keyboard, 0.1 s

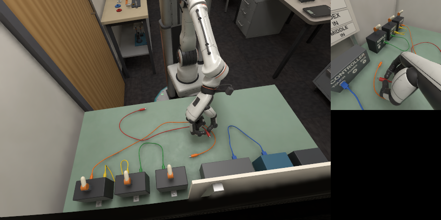R 130 684 326, 35 85 -39, -91 22 -35, 0, tips 24 52 154, 26 79 157, 9 64 89, -14 61 79, -31 59 72. Base. Camera 748, -8 82 56, 100 9 0

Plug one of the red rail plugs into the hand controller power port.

> d10 f6 s18 k1 e4 l1
